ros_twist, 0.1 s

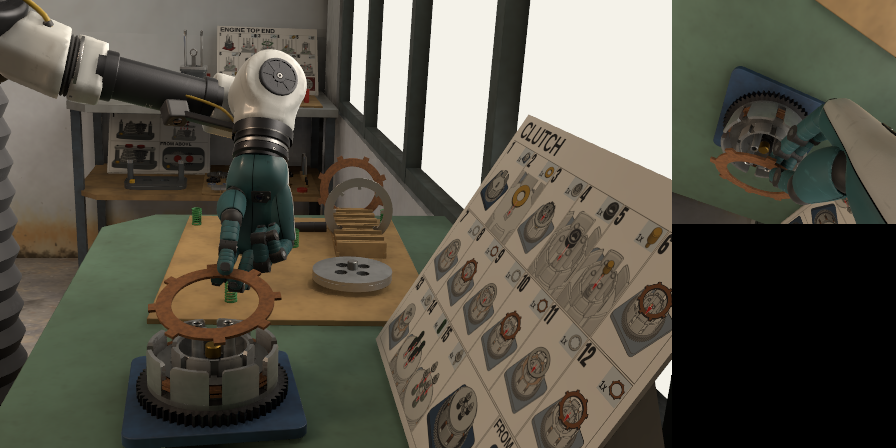R 178 -747 916, -62 -72 -31, 21 22 -95, 0, tips 14 39 124, 22 52 126, 6 52 126, -10 43 56, -22 42 51. Base. Camera -173 -1388 1175, 58 77 -28, 81 -59 4

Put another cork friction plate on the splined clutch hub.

twist: {linear: {x: -0.006, y: 0.004, z: -0.052}, angular: {x: 0.19, y: -0.21, z: -0.04}}
gripper: {position: 0.000}
thumb: {thumb_x: 0.000, thumb_y: 0.000, thumb_z: 0.000}
index: {index_x: 0.000, index_y: 0.000, index_z: 0.000}
middle: {middle_x: 0.000, middle_y: 0.000, middle_z: 0.000}
ring: {ring_x: 0.000, ring_y: 0.000, ring_z: 0.000}
little: {little_x: 0.000, little_y: 0.000, little_z: 0.000}
cmd_vel: {linear: {x: 0.000, y: 0.000}, angular: {z: 0.00}}
